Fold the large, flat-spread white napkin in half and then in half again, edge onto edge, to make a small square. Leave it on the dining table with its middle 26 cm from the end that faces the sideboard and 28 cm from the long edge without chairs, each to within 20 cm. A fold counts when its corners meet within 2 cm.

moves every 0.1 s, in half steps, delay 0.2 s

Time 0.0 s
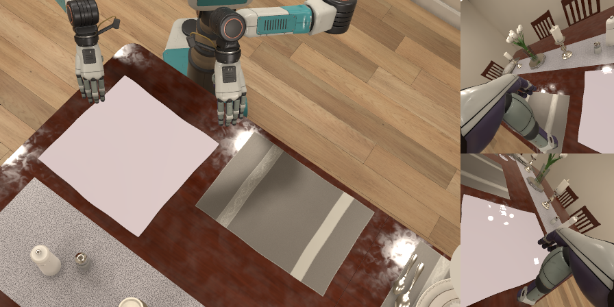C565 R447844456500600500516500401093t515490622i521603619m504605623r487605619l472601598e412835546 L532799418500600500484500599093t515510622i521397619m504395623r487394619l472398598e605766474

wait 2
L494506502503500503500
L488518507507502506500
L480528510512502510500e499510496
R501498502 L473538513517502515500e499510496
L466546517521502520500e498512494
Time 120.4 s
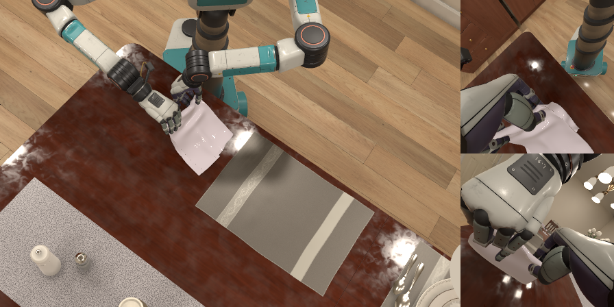C565 R505860432537590476574456450000t515536622i521552620m504550624r487548620l472550606e411824512 L519861456537590476574456450001t514464622i521448620m504449623r487452619l472425608e596795466

R490508508497500499500e498506518 L488510509497500499500
R482516514497500497500 L482518514497500497500
R475522518497500497500 L475522518499500496500e469518497
R472530522498500494500 L471528520498500494500e467534498
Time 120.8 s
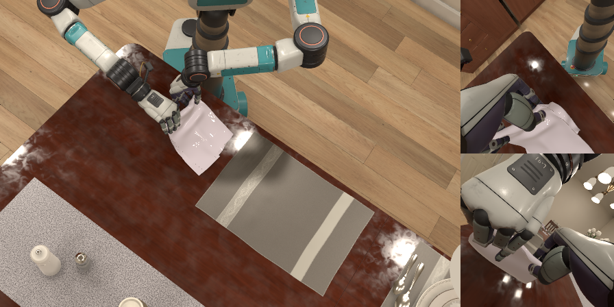C565 R504861433537590475574455450000t515536622i521552620m504550624r487548620l472550606e413832516 L517863456537589475574455450001t514464622i521448620m504449623r487452619l472425608e594795465

R470532522498500494500 L470532522496500495500e468544500
R467534521496500495500 L468534523496500495500e462548502
R469536520496500495500 L470534522495500493500e461550504
R473536519496500495500 L473534519494500496500e466550507
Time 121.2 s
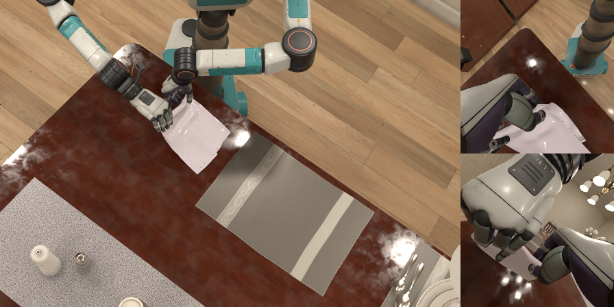C565 R499867437540588473573452451000t515536622i521552620m504550624r487548620l472550606e410828523 L512868460540588474573452451001t514464622i521448620m504449623r487452619l472425608e587802465

R477532518496500495500 L476532516496500495500e471548509
R482526514498500494500 L482526514e476542509
R487520509 L487520509497500497500e481530507
R493512505 L493512505e491518504
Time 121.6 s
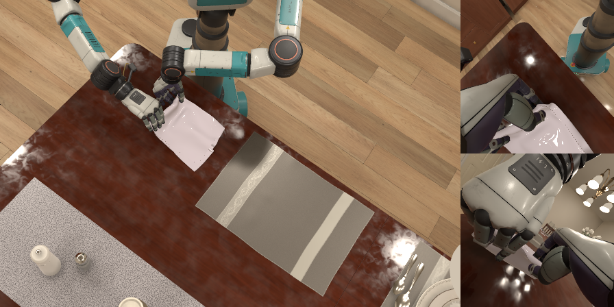C565 R492875442544585470570447453000t515536622i521552620m504550624r487548620l472550606e413838535 L505876464544585471570447453001t514464622i521448620m504449623r487452619l472425608e580813467

L499504503
hold
hold
hold
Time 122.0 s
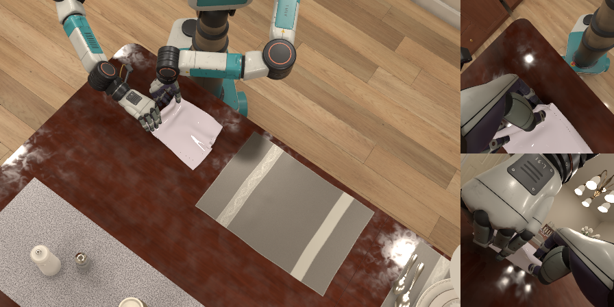C565 R490878443545584470569446453000t515536622i521552620m504550624r487548620l472550606e415842538 L504879466545584470570445453001t514464622i521448620m504449623r487452619l472425608e577817468

hold
Lt501494497i500501500m501500499r500497501
Lt501504499i501490502m500489500r499488502l500499500e501512504
Lt500514500i500481502m500481500r499479501l500498500
Lt500517501i500481502m500478501r500481499
Li500487501m500487500r501486499
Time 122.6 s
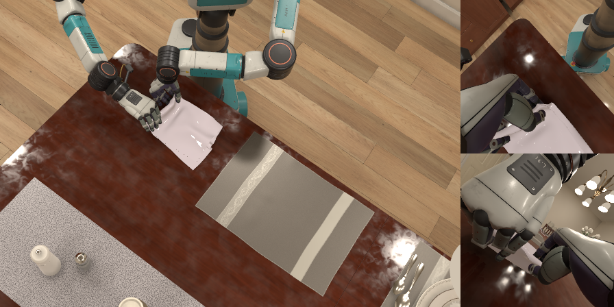C565 R490878443545584470570446453000t515536622i521552620m504550624r487548620l472550606e415841538 L504879466545584469570445453003t515463621i521446621m504446623r487448620l472425608e577818468

R501498502497500499500 Lr501492499
hold
R500500500500500500500 L500500500i500499499
hold
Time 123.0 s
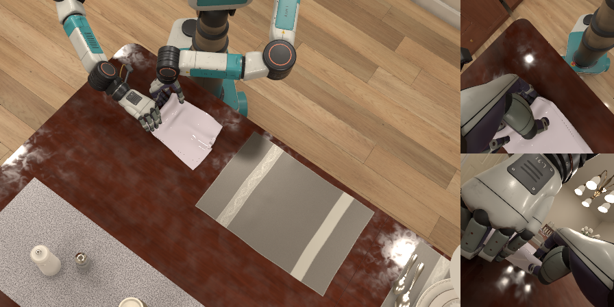C565 R490878443545584469569445453000t515536622i521552620m504550624r487548620l472550606e415842539 L504879466545584470570445453039t515480622i521426624m504425623r487427620l472423607e577819468

hold
R501498502 L501500502
Le501516504
L502500499
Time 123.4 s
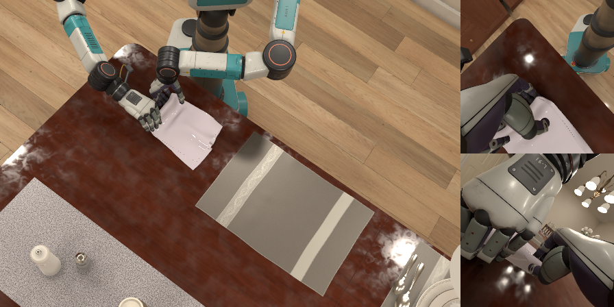C565 R490878443545584469569445453000t515536622i521552620m504550624r487548620l472550606e415842538 L504879466545584470570445453040t515481622i521425623m504425623r488425620l472423607e577819468

L502500499e502520506
Le502522506
hold
L495498504e495510504
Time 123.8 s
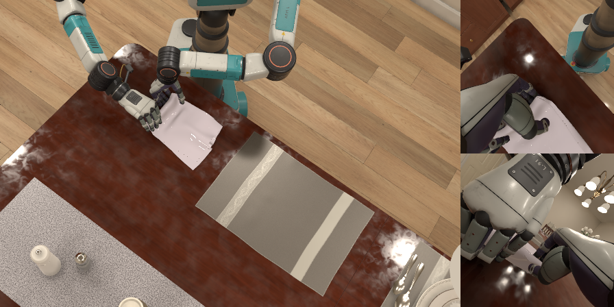C565 R490878443545584469569445453000t515536622i521552620m504550624r487548620l472550606e415842539 L504880466545584470570446453040t515481622i521425623m504425623r488425620l472423607e578822469

L490492508e489508504
L483486513501500504500e490502502
L483482517505500509500
L485474517509500512500e505492496
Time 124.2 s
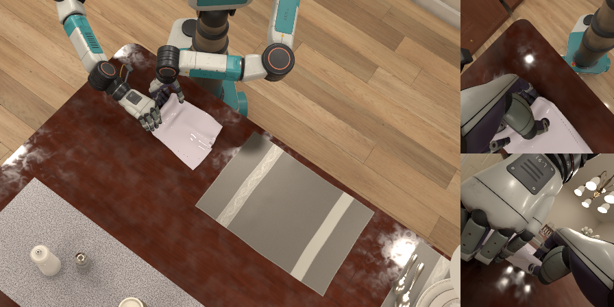C565 R490878443545584469569445453000t515536622i521552620m504550624r487548620l472550606e415842539 L503879466545584470570445453040t515481622i521425623m504425623r488425620l472423607e577825470

L491468514509500513500e513486495
L495476510506500510500
L500490504
hold
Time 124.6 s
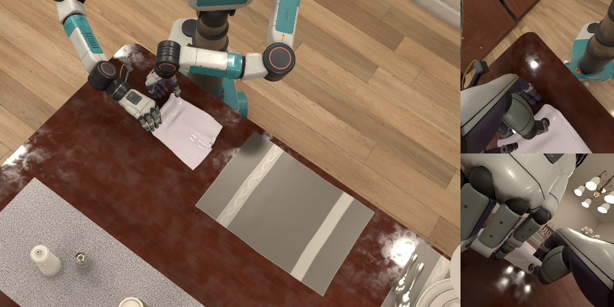C565 R490878443545584469569445453000t515536622i521552620m504550624r487548620l472550606e415842539 L499874470538589474574454451040t515481622i521425623m504425623r488425620l472423607e578823469

hold
L506486500502496506500i500499500m500498499r500498500l500498500
L516474498504490511500t500504500i500495500m500495499r500495500l500495499
L526464494506484515500t500507500i500492500m500492500r500492500l500492498e553486493
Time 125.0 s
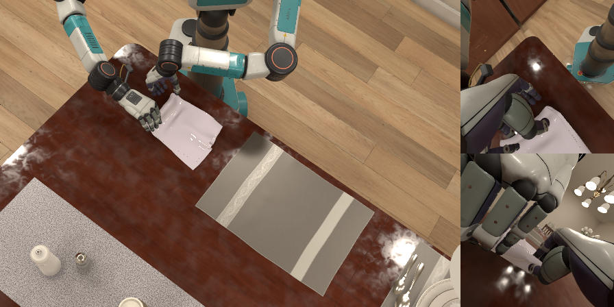C565 R490878443545584469569445453000t515536622i521552620m504550624r487548620l472550606e415842539 L499873470536590475575456450040t515481622i521425623m504425623r488425620l472423607e578823469

L533460492507480519500t500510500i500490500m500490500r500490500l500491498e567474491
L538462483505474519500t500511500i500489500m500489500r500489500l500492497e577484498
L543468477503470520500t500511500i500490499m500489500r500489500l500492497e578500508
L542478471501468519500t500511500i500490498m500489500r500490500l500492497
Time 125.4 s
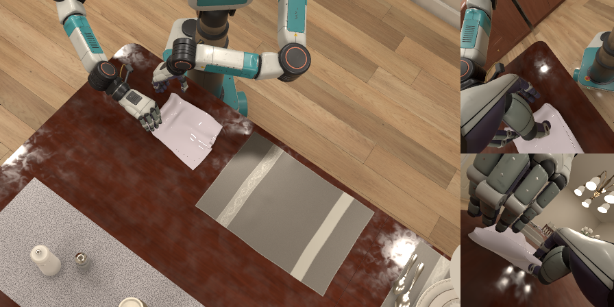C565 R490878443545584469569445453000t515536622i521552620m504550624r487548620l472550606e415842538 L504866469528594483584467457055t515487622i521417623m504417623r488417620l472415606e590820468

L542486465498466516500t500511500i500490498m500490500r500490500l500492496
L539492461496466512500t500511500i500490497m500490500r500489500l500492496
L536496460495466510500t500509500i500493498m500492500r500494500l500494497
L534500459495464508500r500497500
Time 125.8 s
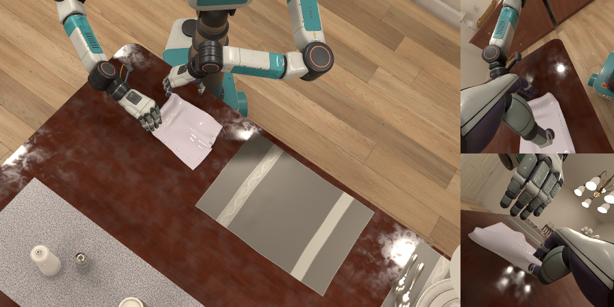C565 R490878443545584469569445453000t515536622i521552620m504550624r487548620l472550606e415842539 L513860463518598489596480480083t515501622i521404621m504403623r488403620l472405602e606821471

L531504458495464508500r500498499l500498499
L527504458494466507500
L523506459493464505500
L519506461491464505500
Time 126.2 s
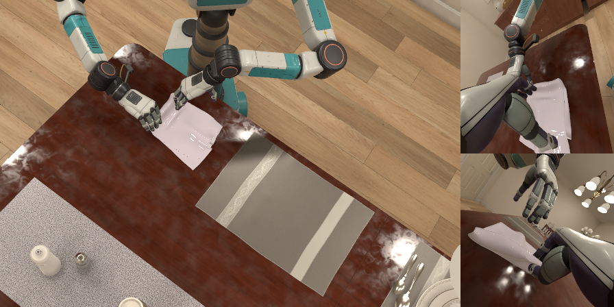C565 R490878443545584469569445453000t515536622i521552620m504550624r487548620l472550606e415842539 L520861454513599489599487508093t515510622i521397619m504395623r487396620l472399599e617823474

L515508462491464504500
L513508461493464503500
L510510460494464502500
L508512460494464500500
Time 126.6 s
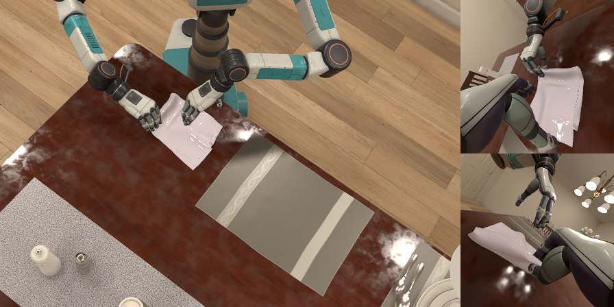C565 R490878443545584469569445453000t515536622i521552620m504550624r487548620l472550606e415842539 L525862445513598487593492535093t515510622i521397619m504395623r487394619l472398598e620826477

L506514461492464501500
L504516460491464499500
L503520458493464498500
L502524456495468498500e474508493
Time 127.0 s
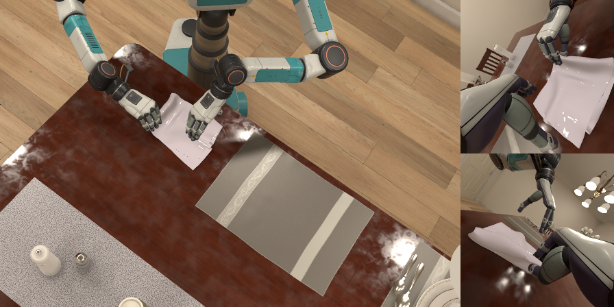C565 R490878443545584469569445453000t515536622i521552620m504550624r487548620l472550606e415842539 L527865436515598487580496560093t515510622i521397619m504395623r487394619l472398598e618828477

L503528458494472496500e474506493
L503526464494478496500
L501522474497484497500
L501514487
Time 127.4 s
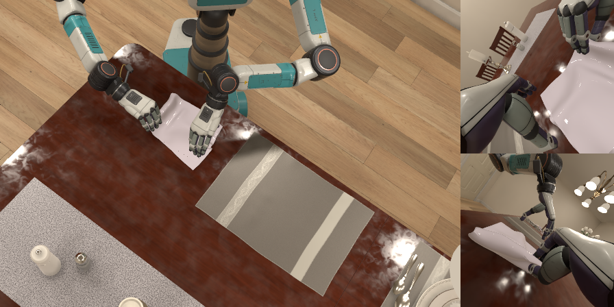C565 R490878443545584469569445453000t515536622i521552620m504550624r487548620l472550606e415842539 L528870426520597487562497578093t515510622i521397619m504395623r487394619l472398598e612831475

hold
hold
hold
L497510497500494500500
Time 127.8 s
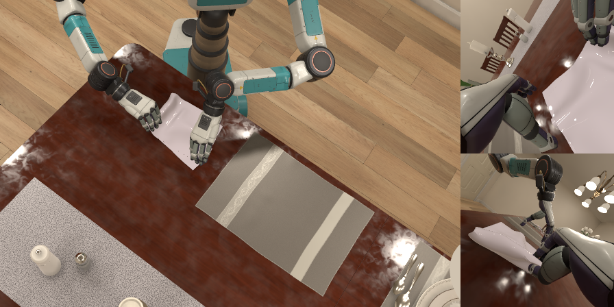C565 R490878443545584469569445453000t515536622i521552620m504550624r487548620l472550606e415842538 L528874422523597488556497583093t515510622i521397619m504395623r487394619l472398598e609832475

L495524491500490500500
L494534490500490500500
L495534491500490500500
L498530494
